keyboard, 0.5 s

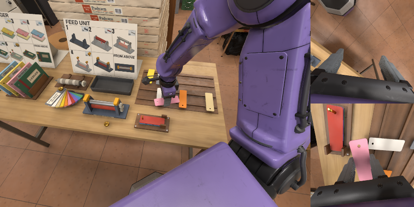R 50 525 374, 0 100 0, -18 0 98, 39. L -516 363 26, 0 100 0, -89 0 -45, 94. Base. Head -27 56. Camera 617, 0 83 56, 100 0 0

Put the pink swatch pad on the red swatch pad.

R> a46 r2 s49 e15 x4
